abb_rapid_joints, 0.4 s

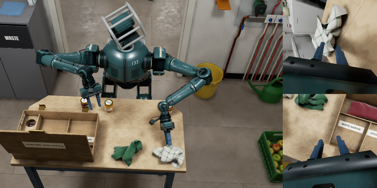R joints 132 49 -103 115 109 -76 35, 433 -146 190, 36 21 -91, 50 -86 0, 40. L joints 114 53 -122 117 42 -66 4, 561 272 43, 76 19 -62, -60 -15 -79, 33. Torso joints 254. Base. Camera 1549 97 1586, -66 1 -75, -3 100 3
T_ROB_R: MoveAbsJ [132.2,49.0,-102.6,114.5,108.7,-76.4,35.0], vmax, fine, tool0;
T_ROB_R: g_MoveTo 40.0;
T_ROB_L: MoveAbsJ [113.9,53.3,-122.5,117.0,41.8,-65.7,4.1], vmax, fine, tool0;
T_ROB_L: g_MoveTo 32.9;
Set_torso [254.2];
Set_base [0.0,0.0,0.0];

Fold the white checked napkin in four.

T_ROB_L: g_MoveTo 24.3;
